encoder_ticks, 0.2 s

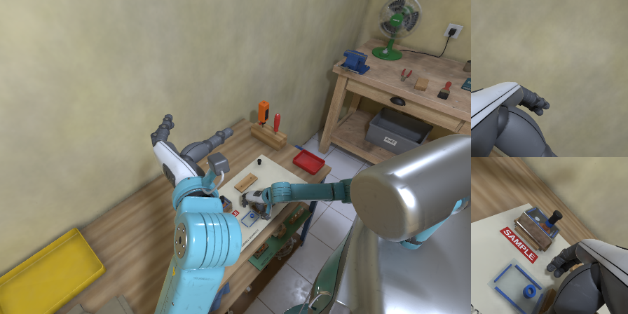R joints 16 28 -32 112 3 -81 50, 453 -214 51, 0 0 -100, 98 -21 0, 80, tips 15 -1 124, 21 93 126, 4 94 125. L joints 88 26 -22 114 62 -80 115, 449 62 705, 16 -98 -8, -99 -17 2, 96, tips 15 12 123, 21 -106 124, 4 -106 125. Torso joints 390. Base. Camera 198 357 1021, 35 -60 -72, -88 -48 -3
2229,2372,1681,3324,2084,1127,2620,80,15,-1,124,21,93,126,4,94,125,3052,2349,1797,3344,2756,1143,3353,96,15,12,123,21,-106,124,4,-106,125,390,0,0,2048

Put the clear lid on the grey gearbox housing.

2233,2359,1675,3316,2072,1123,2625,75,15,2,124,21,92,125,4,92,125,3052,2349,1797,3344,2756,1143,3353,96,15,12,123,21,-106,124,4,-106,125,390,0,0,2048
